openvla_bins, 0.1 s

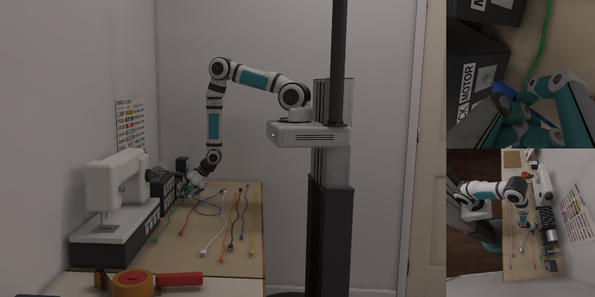R -189 237 1893, -58 79 18, 60 57 -56, 17, tips 0 20 119, 8 -3 132, -15 -14 91, -6 7 131, -27 -9 146. Base. Camera 561, 0 -99 -15

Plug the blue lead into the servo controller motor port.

124 128 128 127 120 132 31 128 128 128 128 128 128 128 128 128 128 128 128 128 128 128 128 128 128
